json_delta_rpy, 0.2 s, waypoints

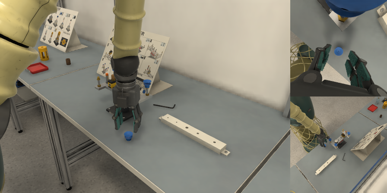R 525 -236 72, 0 0 -100, 26 -97 0, 54. Camera -61 -647 576, 76 44 -48, 50 -87 -1

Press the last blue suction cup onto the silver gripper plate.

{"arm": {"position": {"x": 0.1, "y": -0.3, "z": -5.3}, "rotation": {"roll": -0.1, "pitch": -0.1, "yaw": 0.1}}}
